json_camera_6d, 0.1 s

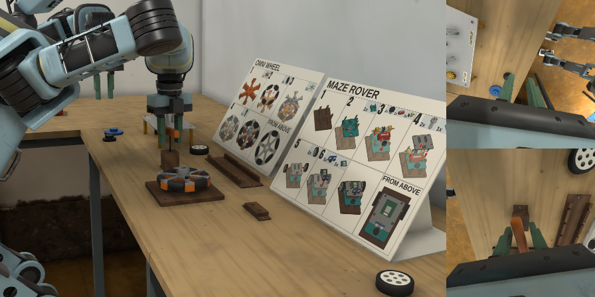R -140 -25 1433, -2 97 25, 81 -13 57, 36. L -355 -160 1626, -2 97 25, -87 11 -48, 26. Base. Camera 430, 2 -97 -26
{"right": {"position": [-0.140, -0.025, 1.433], "rotation": [-0.581, -0.216, 0.785, 0.814, -0.133, 0.566], "gripper": 0.036}, "left": {"position": [-0.355, -0.160, 1.626], "rotation": [0.492, 0.231, -0.839, -0.870, 0.109, -0.480], "gripper": 0.026}, "base": [0.000, 0.000, 0.000]}

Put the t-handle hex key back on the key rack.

{"right": {"position": [-0.140, -0.025, 1.433], "rotation": [-0.581, -0.216, 0.785, 0.814, -0.133, 0.566], "gripper": 0.036}, "left": {"position": [-0.355, -0.160, 1.626], "rotation": [0.492, 0.231, -0.839, -0.870, 0.109, -0.480], "gripper": 0.026}, "base": [0.000, 0.000, 0.000]}
